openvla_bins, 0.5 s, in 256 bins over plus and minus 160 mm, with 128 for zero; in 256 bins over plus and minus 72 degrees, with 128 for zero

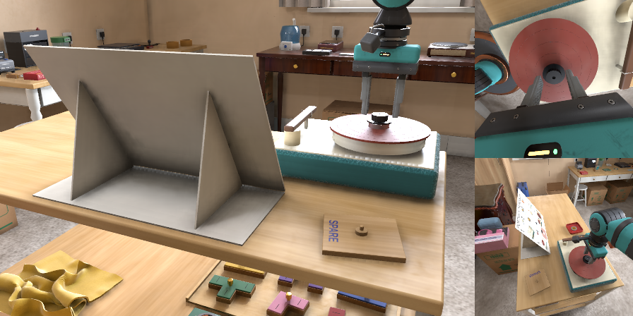R 276 -94 826, 1 93 36, -90 -14 40, 46. Camera 341, -2 -93 -36

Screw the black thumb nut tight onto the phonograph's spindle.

127 70 106 128 128 128 254
